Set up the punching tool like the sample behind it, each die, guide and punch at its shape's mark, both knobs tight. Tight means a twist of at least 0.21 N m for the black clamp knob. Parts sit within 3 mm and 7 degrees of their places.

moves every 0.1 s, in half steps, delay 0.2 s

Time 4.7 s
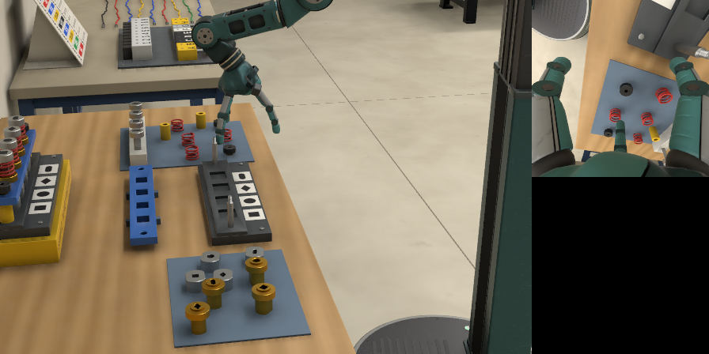C524 R482676733500600500400500505148t500416653i573542653m427542653e525593730

hold
R500494500e500494500
R500484500e500484500
R500472500e500472500
R500472500e500470500
R502482499e500480500
Re500494500
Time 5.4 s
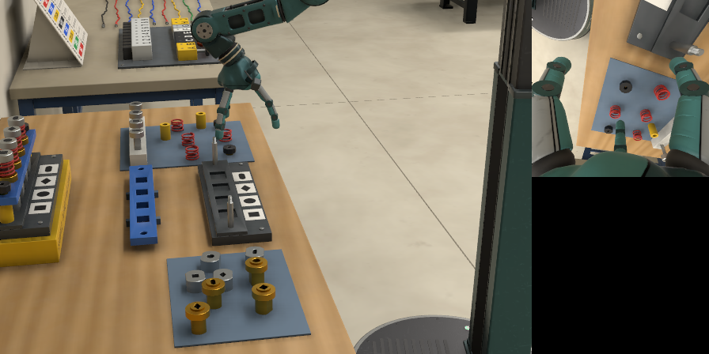C524 R482672733500600500400500505148t500416653i573542653m427542653e525589730

R500500500
hold
hold
R485498510502504509500t500502500i499499500m501499500
R467494523506510519500t500507500i494497500m506497500
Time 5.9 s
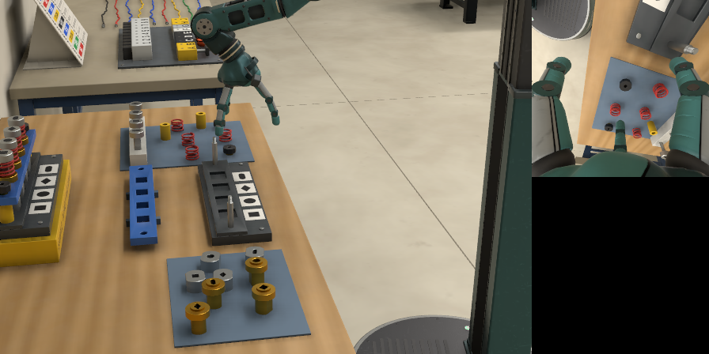C524 R482671733500600500400500505148t500416653i573542653m427542653e525588730

R451488539509518526500t500512500i490494500m510494500
R442480549512524532500t500511500i490494500m510494500
R440474559513528534500t500508500i491495500m509495500
R444470566514532532500t500505500i491495500m509495500
R450466571513536531500t500504500i491495500m509495500
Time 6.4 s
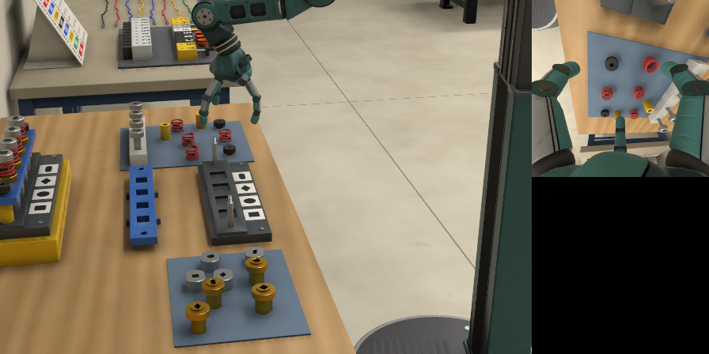C524 R470667743478597510405477520123t500430653i560535653m440535653e529593733

R457464573512538529500t500506500i491495500m509495500
R465462577511540528500t500507500i491495500m509495500
R471462580512540527500t500508500i490494500m510494500
R478464582511540525500t500508500i490494500m510494500
R483464582509542523500t500508500i490494500m510494500
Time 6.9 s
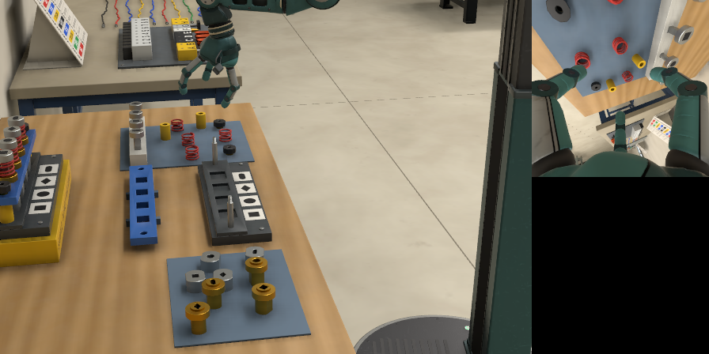C524 R459658763462587530425452546095t500440653i546527653m454527653e532595740

R492466583507544523500t500508500i490494500m510494500
R496468582505544522500t500508500i489494500m511494500
R503472581504544520500t500511500i489494500m510494500
R508472580504544520500t500512500i495497500m505497500
R515476579503544519500t500512500i496498500m504498500
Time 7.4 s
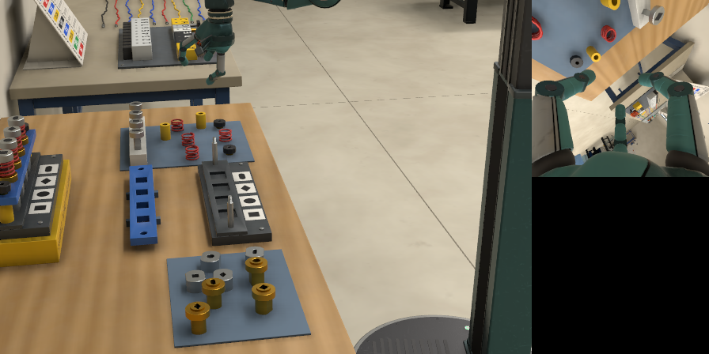C524 R456649784462578550458437565061t500454653i531518653m469518653e534595746

R519478578503544519500t500503499i497498499m503498499
R524480577501546517500t500507498i488493496m512493496
R528486573500546518500t500503500i499500500m501500500
R530488572500546518500t500504501
R535490570499546517500t500500501i503502501m497502501
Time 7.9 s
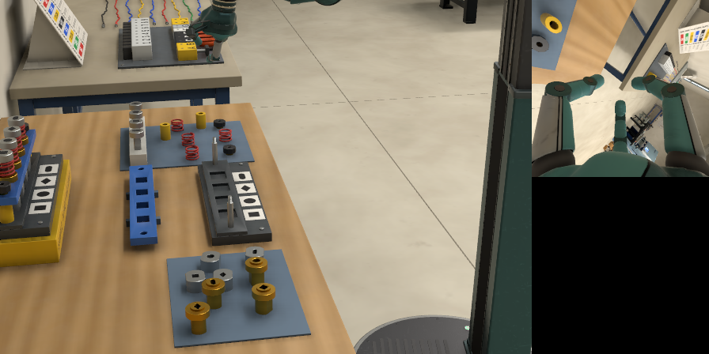C524 R461644803472572563493433573040t500465652i522513651m478513651e536595752

R539492567496546517500t500503500i502501500m498501500
R540496563496544517500t500502500
R542498562496544517500i502501500
R542500556497542515500
R528500536498528510500
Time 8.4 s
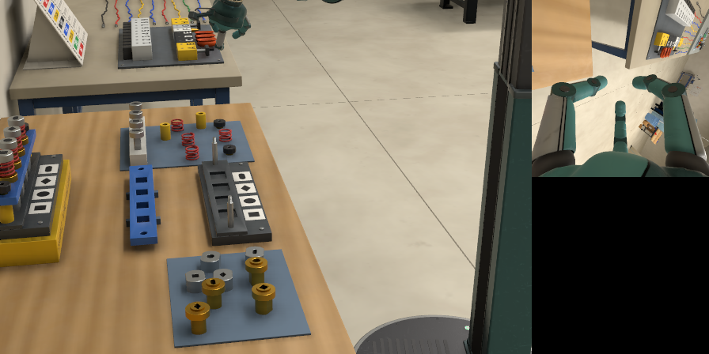C524 R472642822490571570536437569044t500469653i526515652m474515652e541596760

hold
hold
hold
hold
R520502520498518507500
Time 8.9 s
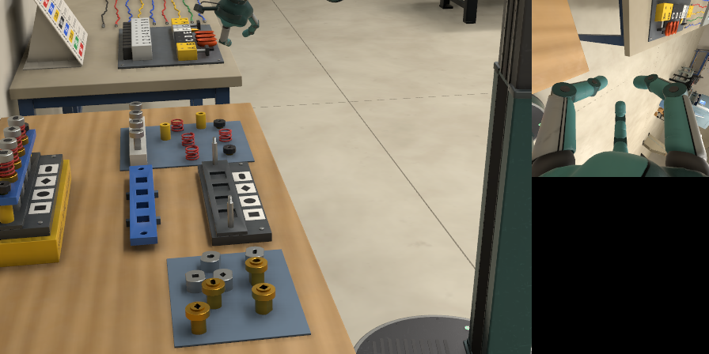C524 R476642827495571570547440564045t500469653i527516652m474515652e542596761

R539504540495536515500
R551508551493544519500
R551510548493544519500
R552512545491546518500
R551512541491546518500
